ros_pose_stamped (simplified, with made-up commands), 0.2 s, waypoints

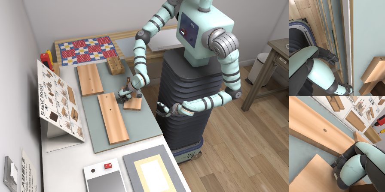R 480 84 890, 0 0 -100, 89 -45 0, 0, tips 17 37 67, 14 41 105, 5 36 62. L 304 186 883, 57 -82 -1, 1 0 100, 61, tips 13 -2 104, 17 -76 106, 3 -76 105. Base. Camera 746 980 1867, -29 -65 -70, -93 36 5
right_pose: {position: {x: 0.4801, y: 0.0839, z: 0.8897}, orientation: {x: -0.851, y: -0.525, z: -0.001, w: 0.000}}
right_gripper: {position: 0.0000}
right_thumb: {thumb_x: 0.0173, thumb_y: 0.0369, thumb_z: 0.0674}
right_index: {index_x: 0.0142, index_y: 0.0414, index_z: 0.1049}
right_middle: {middle_x: 0.0051, middle_y: 0.0362, middle_z: 0.0622}
left_pose: {position: {x: 0.3041, y: 0.1859, z: 0.8832}, orientation: {x: 0.677, y: 0.211, z: 0.208, w: 0.674}}
left_gripper: {position: 0.0613}
left_thumb: {thumb_x: 0.0127, thumb_y: -0.0025, thumb_z: 0.1043}
left_index: {index_x: 0.0174, index_y: -0.0764, index_z: 0.1056}
left_middle: {middle_x: 0.0034, middle_y: -0.0763, middle_z: 0.1053}
base: {forward: 0.0000, left: 0.0000, turn_left: 0.000}

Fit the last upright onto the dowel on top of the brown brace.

right_pose: {position: {x: 0.4698, y: 0.0912, z: 0.8891}, orientation: {x: -0.851, y: -0.525, z: 0.000, w: 0.001}}
right_thumb: {thumb_x: 0.0172, thumb_y: 0.0368, thumb_z: 0.0672}
right_index: {index_x: 0.0140, index_y: 0.0403, index_z: 0.1051}
right_middle: {middle_x: 0.0050, middle_y: 0.0367, middle_z: 0.0625}
left_pose: {position: {x: 0.3039, y: 0.1859, z: 0.8829}, orientation: {x: 0.677, y: 0.211, z: 0.208, w: 0.674}}
left_gripper: {position: 0.0612}
left_thumb: {thumb_x: 0.0128, thumb_y: -0.0022, thumb_z: 0.1042}
left_index: {index_x: 0.0174, index_y: -0.0766, index_z: 0.1056}
left_middle: {middle_x: 0.0035, middle_y: -0.0763, middle_z: 0.1054}
base: {forward: 0.0001, left: 0.0000, turn_left: 0.000}
